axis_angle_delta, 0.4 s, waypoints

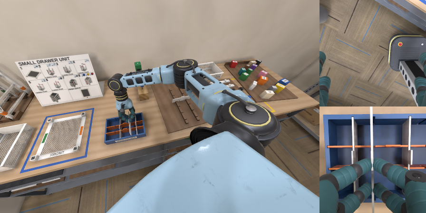R 468 -125 866, -26 14 -95, 48 88 0, 0, tips 18 -7 130, 19 6 131, -19 6 131, -19 -7 131. L 378 427 1142, 0 0 -100, 0 -100 0, 112, tips 19 66 131, 19 -66 131, -19 -66 131, -19 66 131. Base. Head -41 53. Camera 109 -48 1401, 45 -40 -80, -66 -75 0

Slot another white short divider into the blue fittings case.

right position: 0.1 0.2 -0.6; rotation: -0.11 0.12 -0.99 0.5; thumb: 0.0 1.5 -0.8; index: 0.0 -2.4 -1.5; middle: 0.0 -2.3 -1.4; ring: 0.0 2.5 -1.6
left rotation: 0.61 -0.79 -0.03 0.1
base: 0.0 0.0 0.0
head: 0.2 0.0
